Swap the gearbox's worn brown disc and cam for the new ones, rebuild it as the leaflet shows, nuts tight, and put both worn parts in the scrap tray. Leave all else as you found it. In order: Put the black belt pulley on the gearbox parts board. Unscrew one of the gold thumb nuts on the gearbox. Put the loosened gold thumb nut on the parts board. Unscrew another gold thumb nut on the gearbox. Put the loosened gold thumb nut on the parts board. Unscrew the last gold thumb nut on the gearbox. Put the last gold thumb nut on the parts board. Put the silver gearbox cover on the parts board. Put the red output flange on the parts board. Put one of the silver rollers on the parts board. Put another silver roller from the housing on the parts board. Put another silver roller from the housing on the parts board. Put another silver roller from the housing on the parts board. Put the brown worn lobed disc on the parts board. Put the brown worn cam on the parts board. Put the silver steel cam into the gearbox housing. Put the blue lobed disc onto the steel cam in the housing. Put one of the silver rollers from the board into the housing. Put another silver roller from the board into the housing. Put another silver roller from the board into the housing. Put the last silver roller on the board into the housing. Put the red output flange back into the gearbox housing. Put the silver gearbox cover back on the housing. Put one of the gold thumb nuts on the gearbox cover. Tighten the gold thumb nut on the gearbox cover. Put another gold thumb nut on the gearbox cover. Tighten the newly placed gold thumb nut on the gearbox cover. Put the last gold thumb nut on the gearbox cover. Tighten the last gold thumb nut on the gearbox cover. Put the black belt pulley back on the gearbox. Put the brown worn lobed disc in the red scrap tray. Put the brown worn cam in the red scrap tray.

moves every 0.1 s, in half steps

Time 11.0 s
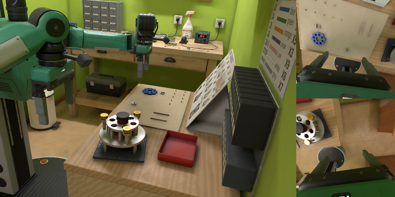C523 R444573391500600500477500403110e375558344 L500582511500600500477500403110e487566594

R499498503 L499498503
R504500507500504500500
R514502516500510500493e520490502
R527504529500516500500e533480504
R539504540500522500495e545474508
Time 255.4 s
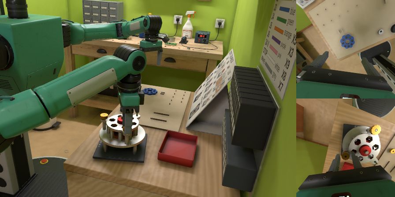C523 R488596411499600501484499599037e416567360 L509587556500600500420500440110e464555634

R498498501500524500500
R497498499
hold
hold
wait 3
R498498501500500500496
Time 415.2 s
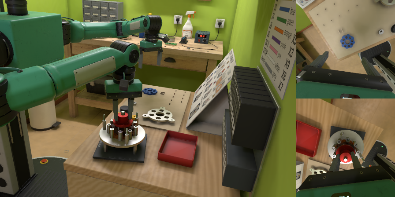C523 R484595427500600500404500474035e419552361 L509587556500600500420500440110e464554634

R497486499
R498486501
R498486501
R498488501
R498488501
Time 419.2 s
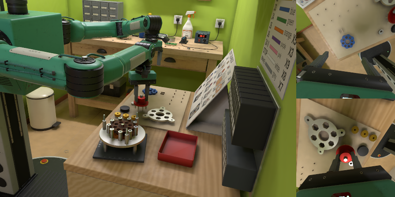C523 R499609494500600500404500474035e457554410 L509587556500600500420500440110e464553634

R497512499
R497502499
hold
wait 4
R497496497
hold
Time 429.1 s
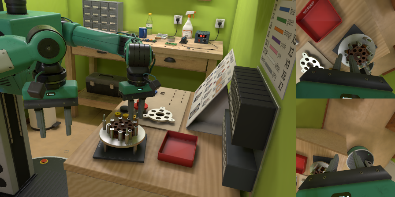C523 R447581377500600500404500474046e364549344 L494598432499600501410500457023e483556524

L496510501
L496508501
L499508503
L499510503
L499510503
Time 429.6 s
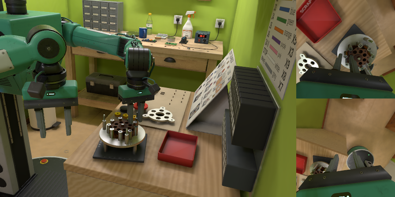C523 R447581377500600500404500474046e364549344 L494601432500600500410500457023e482558524

L499510503
hold
hold
hold
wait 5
L497498503500500500496
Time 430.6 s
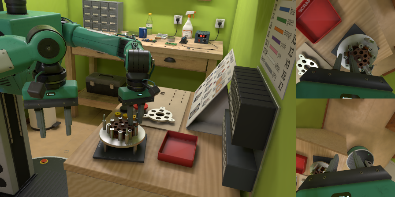C523 R447581377500600500404500474046e364549344 L494602432499600500410500457023e482559524

L499498503
L499498503500500500496
hold
L499498503500500500496
hold
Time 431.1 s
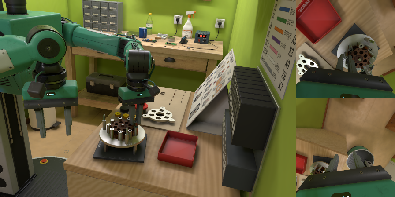C523 R447581377500600500404500474046e364549344 L494602432499600501410500457013e482559524

L499498503500500500497
hold
L499498503497500499497
L499498503497500499497
L499498503500500500497
L499498503500500500497
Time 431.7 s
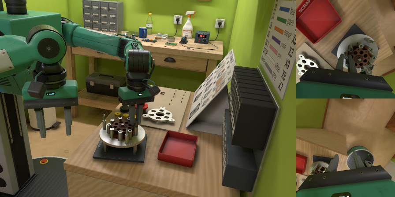C523 R447580377500600500404500474046e364549344 L494602432500600500410500457013e483559524

L499498503500500500497
L499498503500500500497
L499494503500500500497
L499488503500500500497
L499486503500500500497
L497486503500500500497
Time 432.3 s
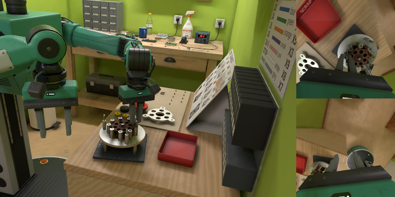C523 R447581377500600500404500474046e364549344 L494601432499600500410500457013e483558524

L497486503500500500497
L499486503500500500497
L498486501500500500497
L498486501500500500497
L499486503500500500497
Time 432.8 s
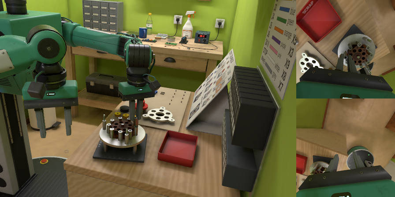C523 R447581377500600500404500474046e364549344 L494598432499600501410500457013e482556524

L499486503499500498497
L497486503499500498497
L497486503500500500497
L499488503500500500497
L499490503498500501497
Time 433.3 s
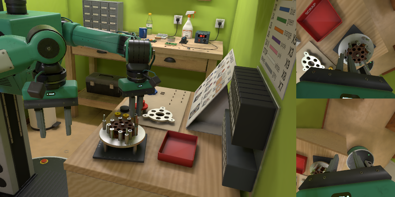C523 R447581377500600500404500474046e364549344 L494595432500600501410500457012e482555523

L499492503498500501497
hold
hold
L499482503
L499462504
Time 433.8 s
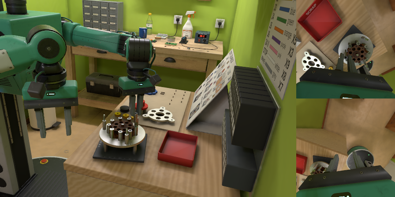C523 R447581377500600500404500474046e364549344 L494593432499600500410499457012e483554524

L503444514
L510440528
L523460551
L534486569
L537502578
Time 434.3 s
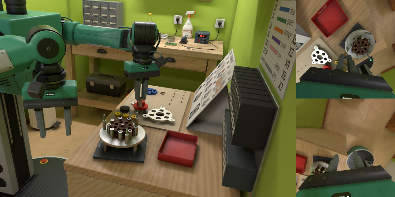C523 R447581377500600500404500474046e364549344 L499583442500600500410500457012e486550532

L537506578
L535504579502500499500
L535504579
L537502578
L537502578
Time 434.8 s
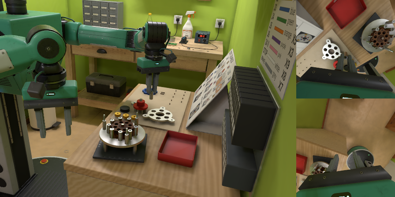C523 R447581377500600500404500474046e363549344 L509584462500600500410500457012e491554550

L537504578
L537504578
L537504578
L534502577
L536502576
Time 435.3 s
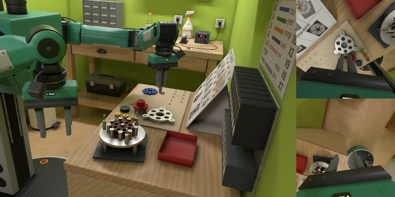C523 R447581377500600500404500474046e363549344 L519586482500600500410500457012e492556567

L537502578
L537504578
L534508577
L531522574
L527536569
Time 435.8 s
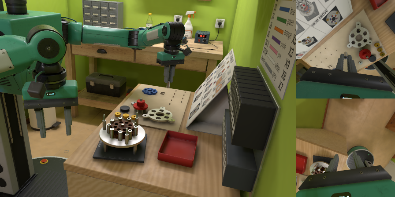C523 R447580377500600500404500474046e363549344 L529588502500600500410500457012e490558583

L523548564
L521554556
L513556540
L507556521
L501544508e499466517
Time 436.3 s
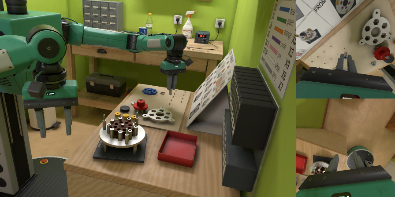C523 R447580377500600500404500474046e363549344 L533603514500600500410500457012e487566592

L499530504
L499508504
hold
hold
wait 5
L499504503
